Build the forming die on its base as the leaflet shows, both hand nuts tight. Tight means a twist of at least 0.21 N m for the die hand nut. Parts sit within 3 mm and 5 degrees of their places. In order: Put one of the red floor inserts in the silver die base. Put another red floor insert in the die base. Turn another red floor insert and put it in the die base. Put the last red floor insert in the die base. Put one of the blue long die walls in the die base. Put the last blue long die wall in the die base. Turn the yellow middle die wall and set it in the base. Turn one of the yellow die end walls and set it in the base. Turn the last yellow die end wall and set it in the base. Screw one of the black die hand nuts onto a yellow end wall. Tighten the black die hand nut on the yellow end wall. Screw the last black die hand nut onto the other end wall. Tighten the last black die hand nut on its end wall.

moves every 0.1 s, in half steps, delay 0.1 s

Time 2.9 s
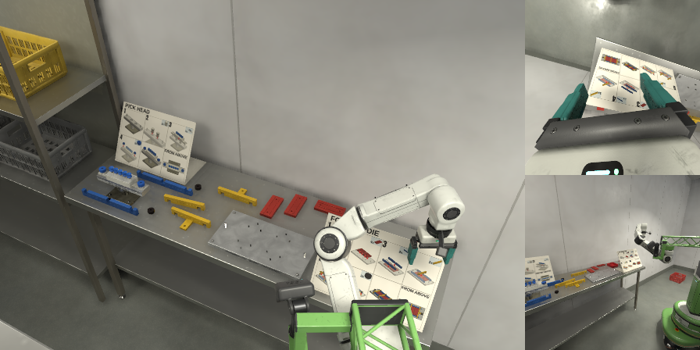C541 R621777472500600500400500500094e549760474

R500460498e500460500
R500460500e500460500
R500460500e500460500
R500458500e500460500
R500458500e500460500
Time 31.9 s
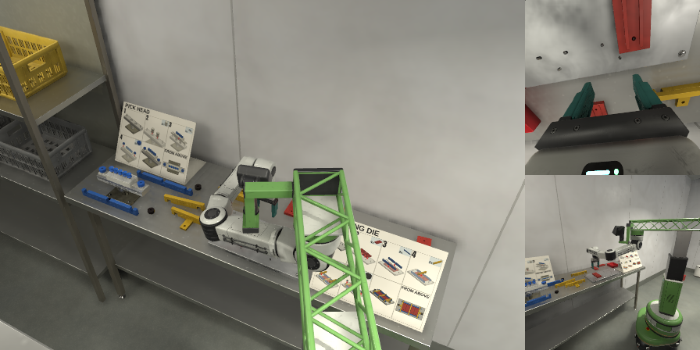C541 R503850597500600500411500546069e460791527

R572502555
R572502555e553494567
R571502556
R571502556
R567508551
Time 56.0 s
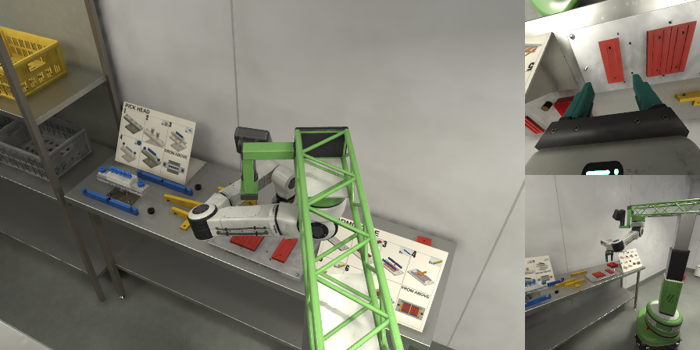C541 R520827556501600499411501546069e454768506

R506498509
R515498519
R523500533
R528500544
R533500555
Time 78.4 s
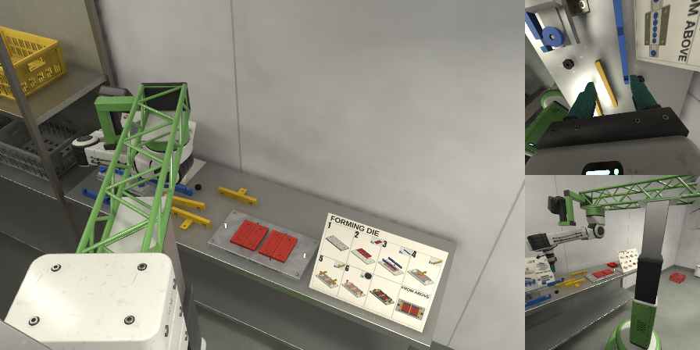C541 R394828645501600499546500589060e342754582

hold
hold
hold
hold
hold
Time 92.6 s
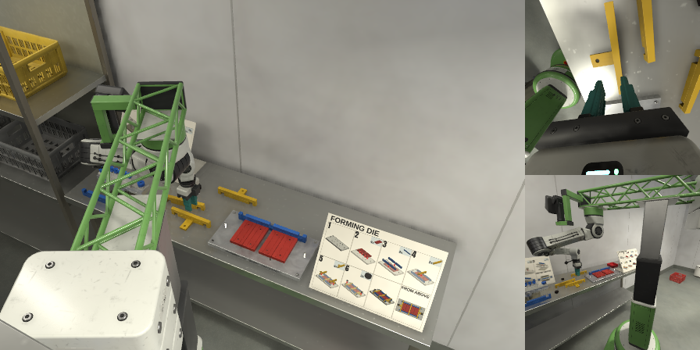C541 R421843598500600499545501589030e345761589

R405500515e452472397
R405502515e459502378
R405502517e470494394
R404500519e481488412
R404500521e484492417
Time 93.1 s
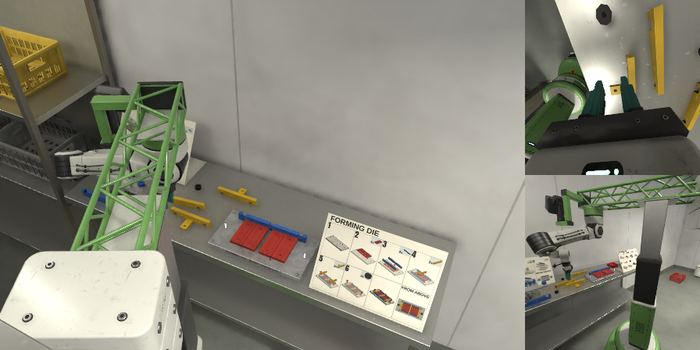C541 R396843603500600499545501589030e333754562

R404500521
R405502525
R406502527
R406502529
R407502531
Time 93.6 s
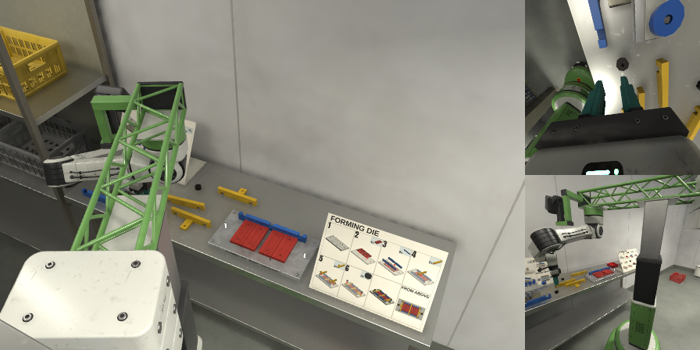C541 R371844609500600499545501589030e331750548

R410502534
R412502536
R413502538
R413504540
R414504541e502508522
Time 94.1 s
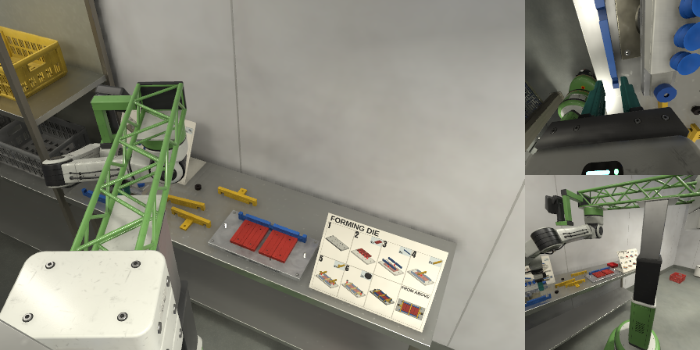C541 R347844619500600499545501589030e330749547

R416506541e503510528
R421512539e505516528
R430522533e507524533
R454536522
R480546511
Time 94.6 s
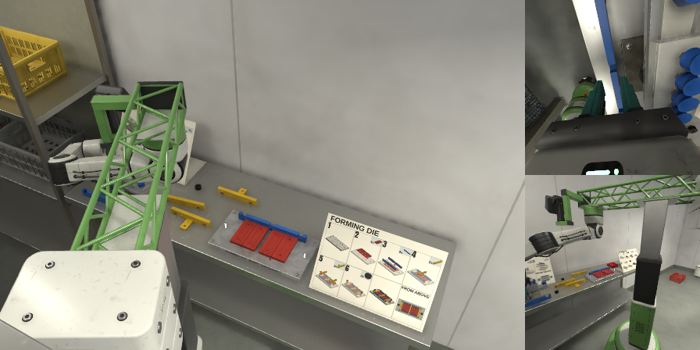C541 R326849629500600499545501589030e332755555

R497544503
R500532500
R500516500
hold
hold
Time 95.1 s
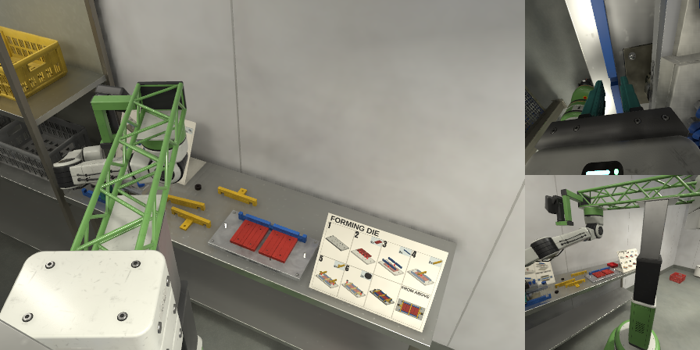C541 R325856630500600499545501589030e333760557

hold
R500502500
R500504500
R502508499
R502510499
R500514500
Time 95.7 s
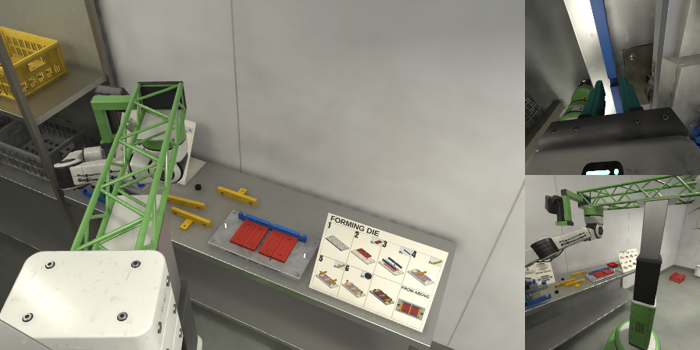C541 R325858630500600499545501589030e334761557

R500516500502500499500
R502518499
R502518499
R502514501
R500512500
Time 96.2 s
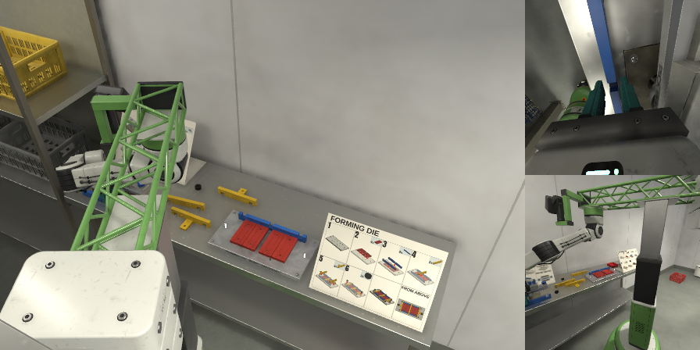C541 R326862630500600500545500589030e334764557

R500510500
R500506500
hold
R500500500
hold
hold
R500498500500500500470
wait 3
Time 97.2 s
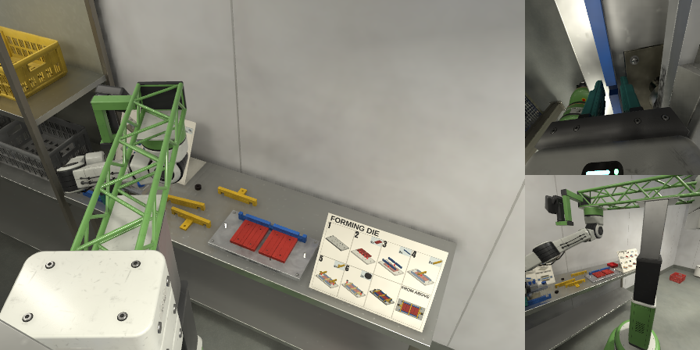C541 R326864630500600500545500589030e335765558

hold
hold
hold
hold
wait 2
R499490498e496488499
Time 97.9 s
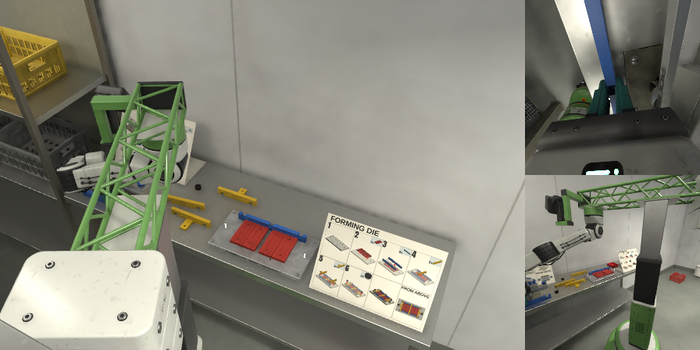C541 R326864630500600500545500589016e335765558

R499478498e493480498
R499462498e491472490
R499448496e490466484
R499432496e488458485
R502424493e487452483
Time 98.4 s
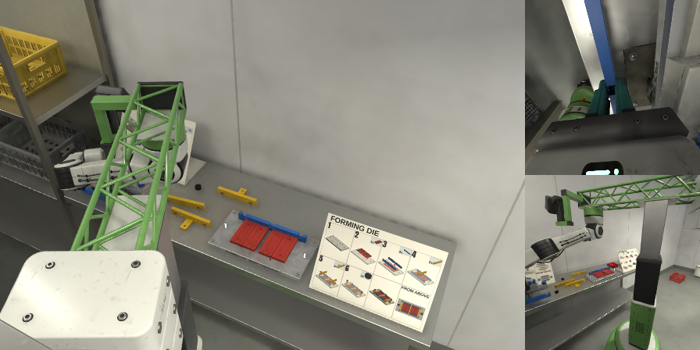C541 R325856629500600500545500589016e333758556

R523432484e488456472
R547446473e490458470
R566468468
R577488463
R583500461
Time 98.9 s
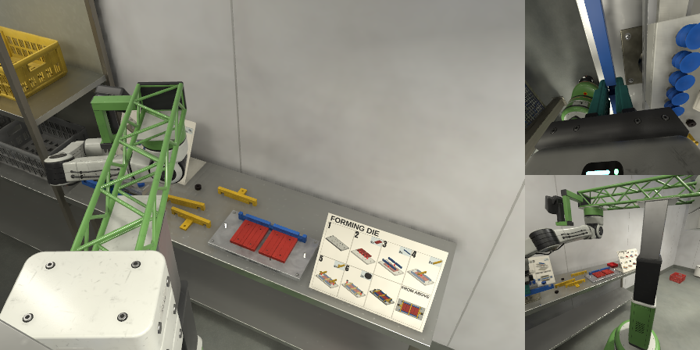C541 R334843625500600500545500589016e331749549

R583500463e500494484
R581498462e498488486
R579498463
R579498461
R580498460
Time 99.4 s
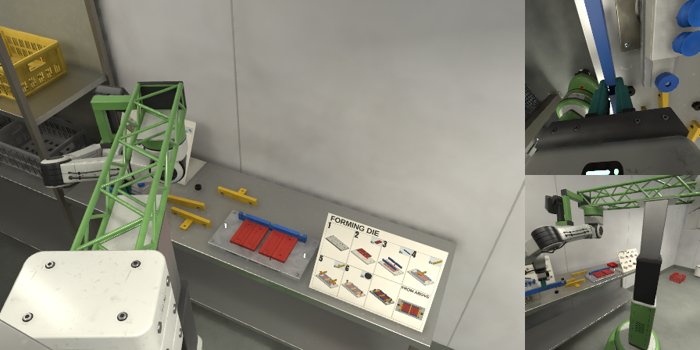C541 R355843614500600500545500589016e330747544

R580498460
R581498462
R581496462
R581496462
R579496463
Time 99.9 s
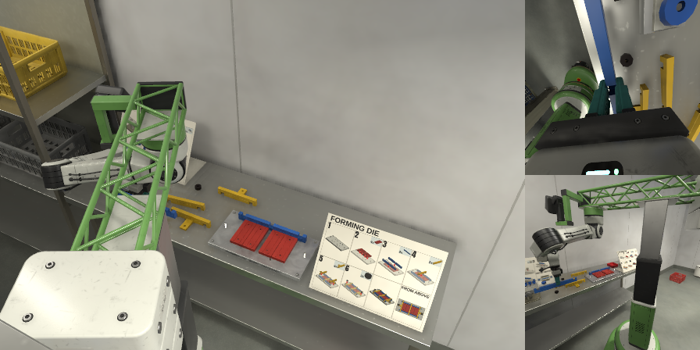C541 R376843604500600500545500589016e330750544

R581498462
R581498462
R580498460
R580496460
R580496460
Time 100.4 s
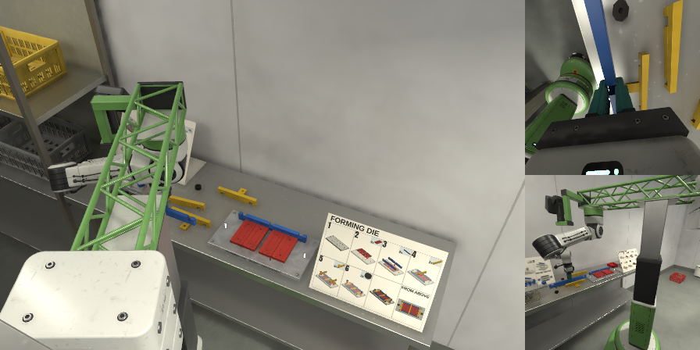C541 R397843594500600500545500589016e332758550

R579498463
R579498463
R581498462e538574550
R579498463e546578548
R559496472e539560537
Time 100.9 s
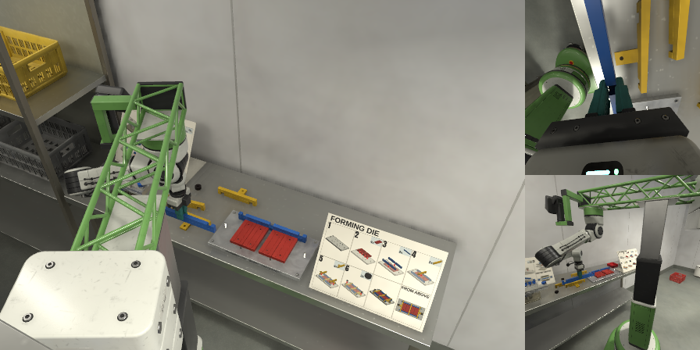C541 R418843584500600500545500589016e339774562

R537496482e527536524
R526498487e520522520
R524498488e516494554
R524498489e520458608
R524498489500502500500e536420660
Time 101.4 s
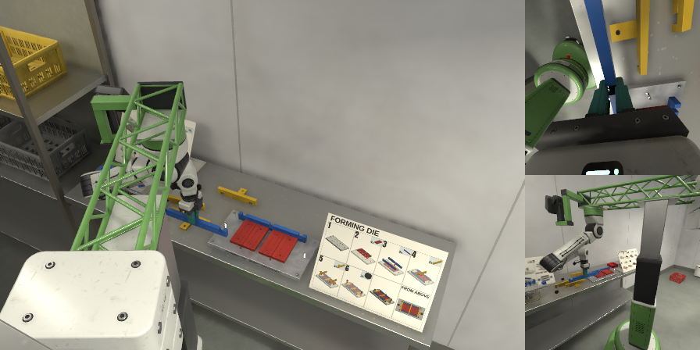C541 R429843578500600500545500589016e346783571

R524498489e568396687
R526496489e603394684
R528496488e604430636
R529496486e583476579
R527498485e556510539
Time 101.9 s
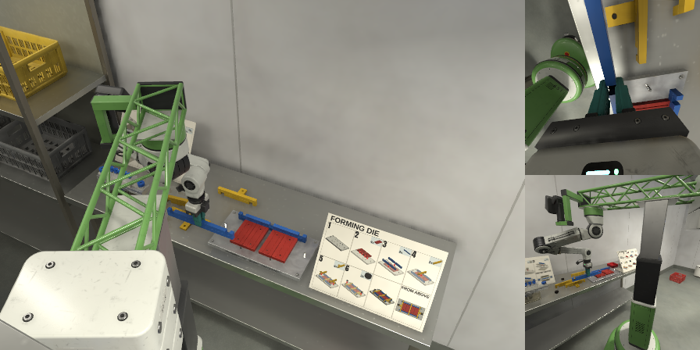C541 R435844575500600500545500589016e365762613

R527498487e542524520
R540496481e552542517
R563496471
R577498463e607578521
R580498460e619570520
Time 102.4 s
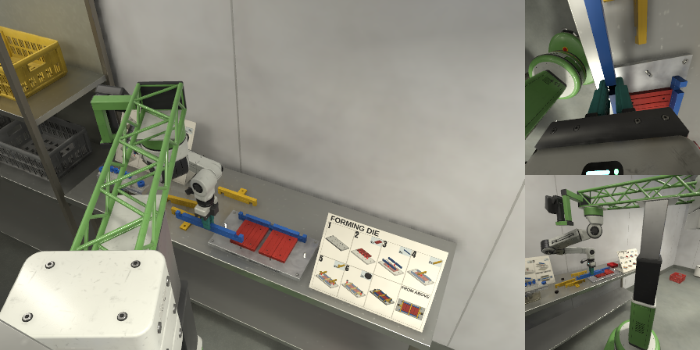C541 R446843570500600500545500589016e382771620

R580498460e616564509
R580498460
R580496460
R581496462e606546486
R579496463e616518494
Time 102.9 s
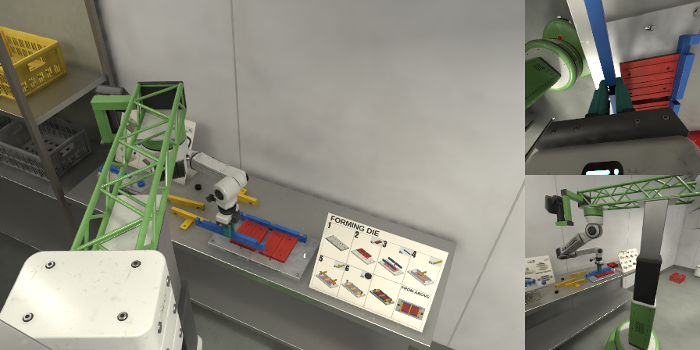C541 R467844560499600500545500589016e412788621

R579498461e613512491
R575506464e590518480
R565518472
R546532486
R524542496
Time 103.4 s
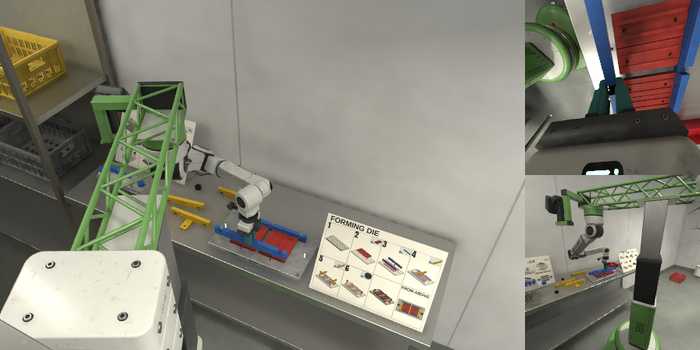C541 R487845550499600500546500589016e437794616

R507540502
R501530504
R501518504
hold
R500498500
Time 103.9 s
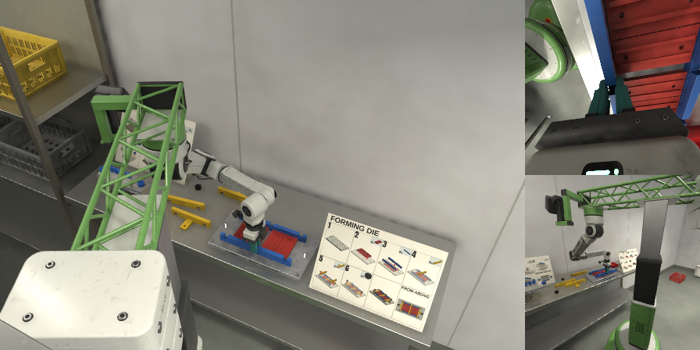C541 R490855550500600500546500589016e437797614

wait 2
R500498500
R500500500
R500502500
R498504501
R498508501
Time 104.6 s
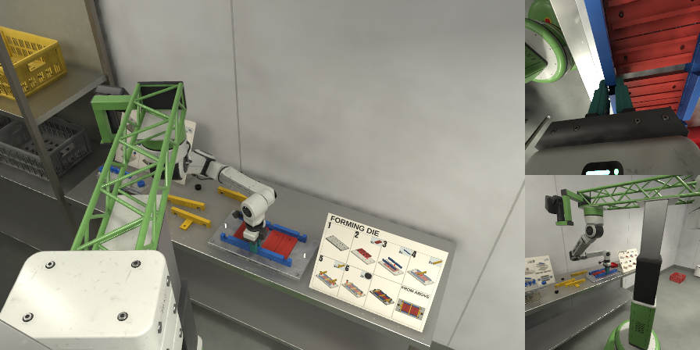C541 R490856550500600500546500589016e437797614

R498510501
R500508500500502500500
R499508498
R499506498
R498502499
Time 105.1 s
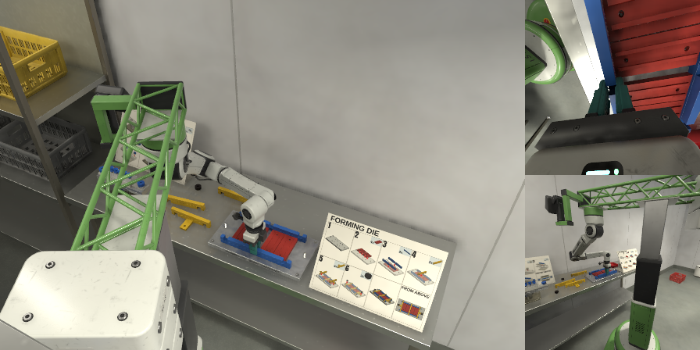C541 R490858551500600500546500589016e436797614

R498500501
hold
hold
R498502501501500502515
R498502501501500502514
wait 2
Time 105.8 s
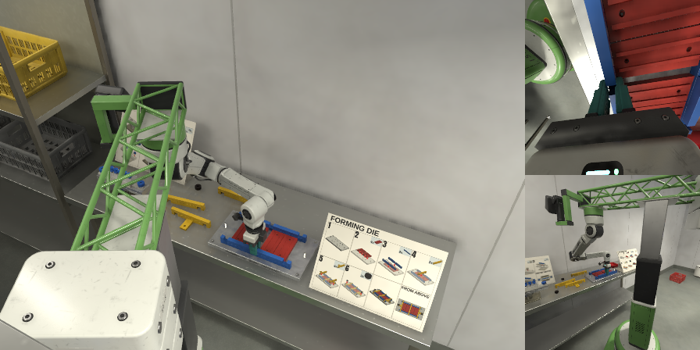C541 R490859551500600500546500589016e436798614

hold
R499500498500500500500
hold
R500500500
hold
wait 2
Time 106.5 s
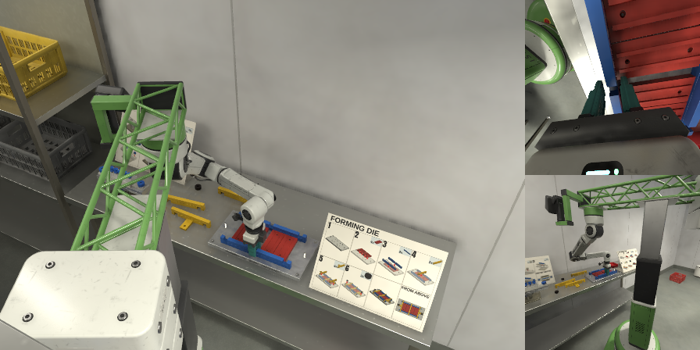C541 R490859551500600500546500589030e436798613

Re497506495
Re484520486
Re475530478
R500496500e477528477
R500488500e494508491
R500476500e510490506
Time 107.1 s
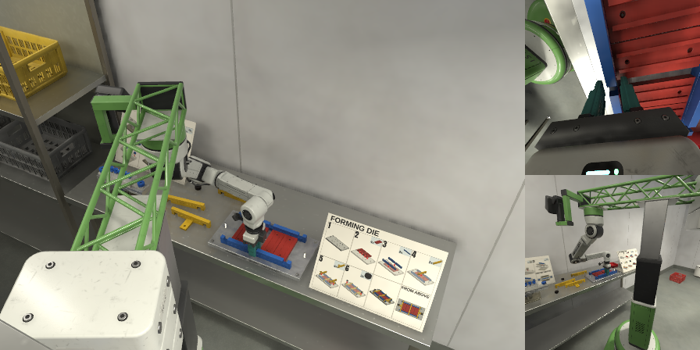C541 R490859551500600500546500589030e432803610

R500460500e516486512
R497450503
R486444516e500472525
R471448530e487448545
R450468546500498500500e453444548
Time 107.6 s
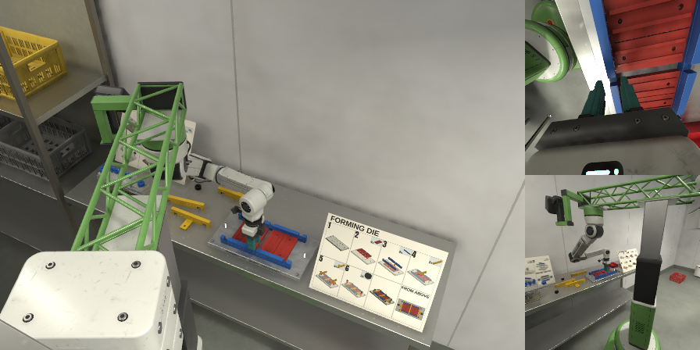C541 R488849552500600500546500589030e433799613

R436488556501496502500e417454538
R431498562499496502500e396454530
R431500562498496501500e390450523
R430500564500496500500
R430500564e385448502
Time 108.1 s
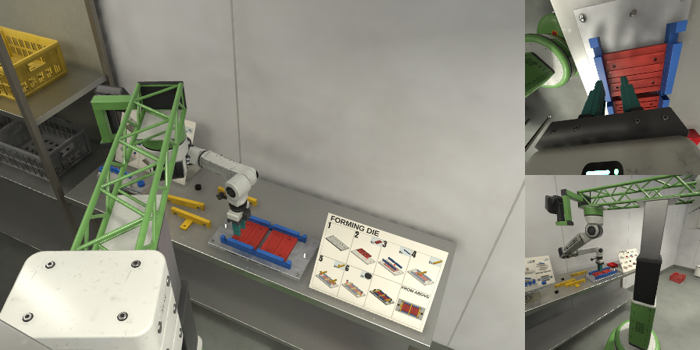C541 R473845566500600499544501590030e413785623

R430500564500498500500e380452486
R430502564500496500500
R430502564
R430500564501496502500
R430500564
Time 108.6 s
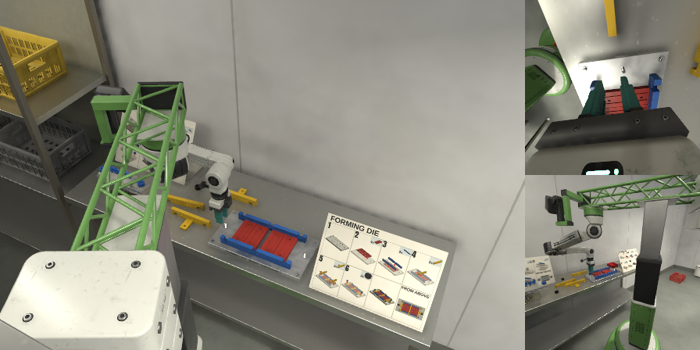C541 R455845584500600500541500591030e382770621

R433502565500496500500
R432502564500496500500
R432502564500496500500
R432500564
R433500565500496500500e442472447
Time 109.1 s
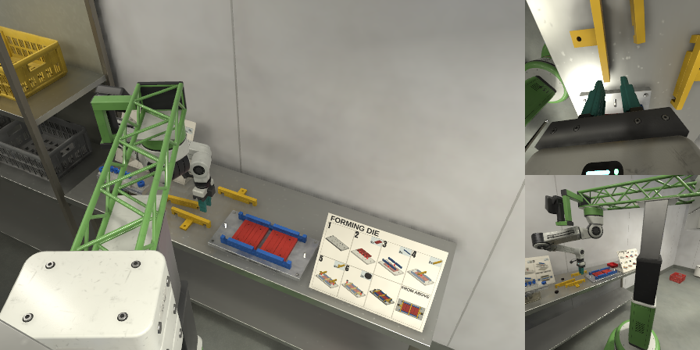C541 R436845601499600499538501593030e362754612

R434500563e440492437
R434500563500496500500e447514431
R432500564e455508440
R431502562500496500500e464518441
R438512556e474518455
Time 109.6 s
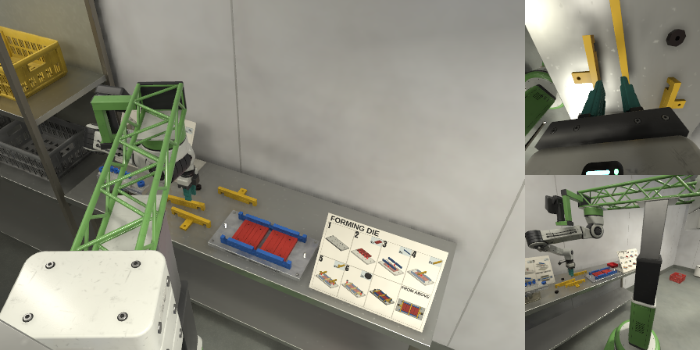C541 R419845618499600499535501594030e347752596

R450526546502498499500
R470538529
R487544512
R497540503
R500528500
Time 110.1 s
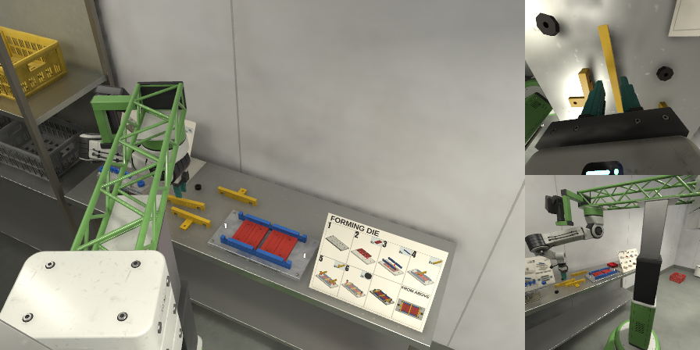C541 R408853628500600499534501594030e344757590

R502514499
R502504499
hold
hold
R500502500
R500506500
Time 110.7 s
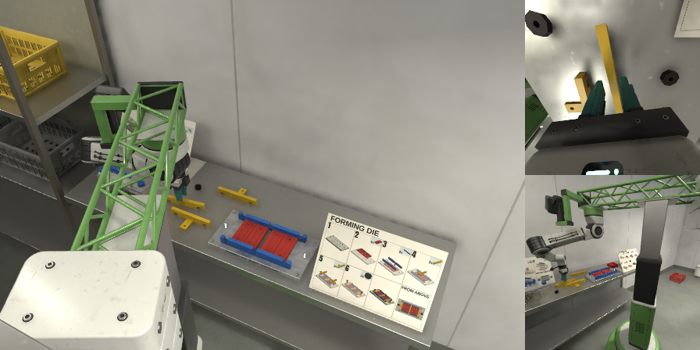C541 R408857628500600500534500594030e345760590

R502510499500498500500
R502514499
R502518499
R500520500
R500518500
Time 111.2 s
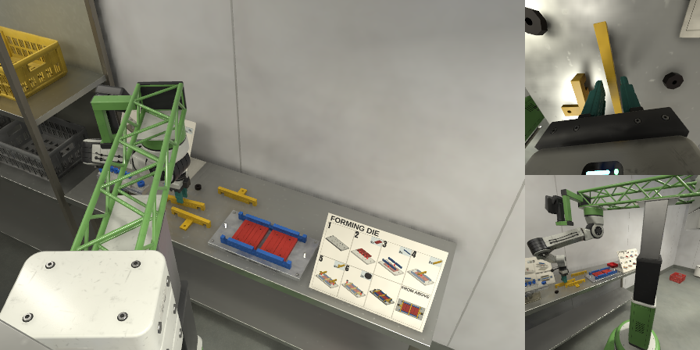C541 R408861628500600500533500594030e346762590

R502514499
R502510499
R500508500
R500504500
hold
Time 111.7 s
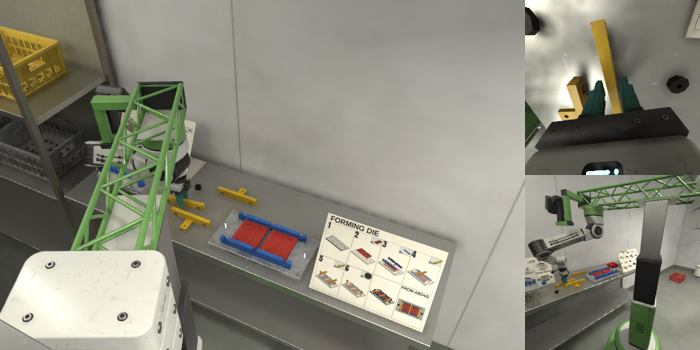C541 R408864628500600500533500594030e347765590

hold
R500500500500500500470
hold
hold
hold
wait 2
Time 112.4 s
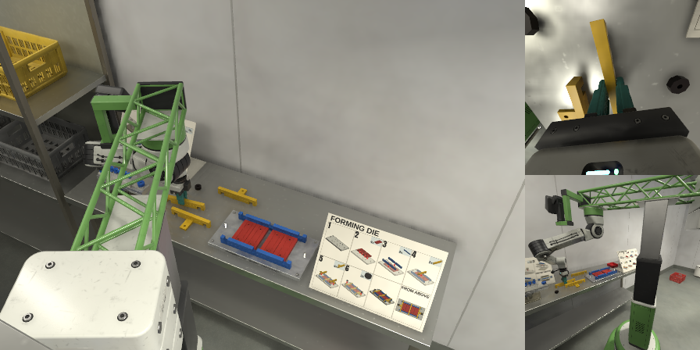C541 R408864628500600500533500594016e347765590

hold
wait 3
R500488500
R500476500
R500462500
R499452498
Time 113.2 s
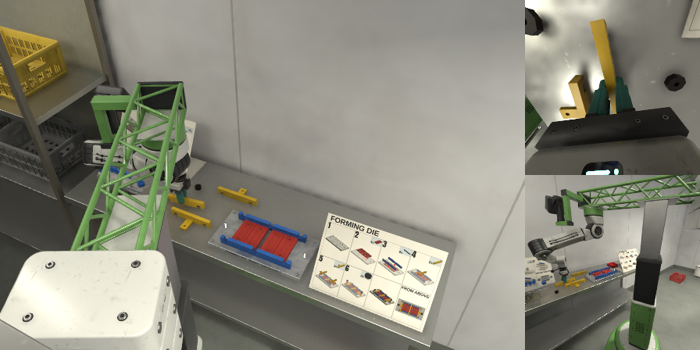C541 R408860628500600500533500594015e346762590

R500438500
R504430499e491452504
R516428492498496501500e494456508
R531432484498492499500e501466512
R551454474499488498500
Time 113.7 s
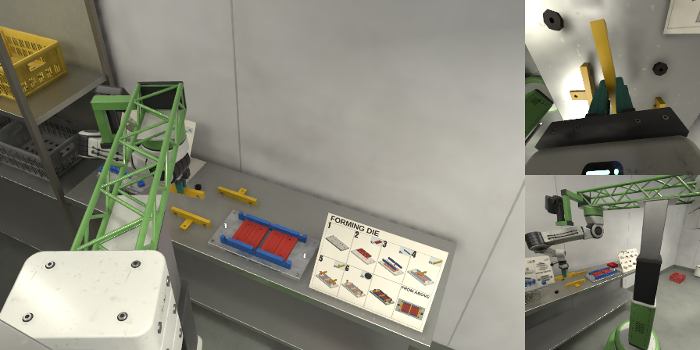C541 R411843626500600499530501595015e344752591

R565478466500482500500
R574492460500478500500
R573496456500474500500
R572498452500472500500
R570500451500470500500
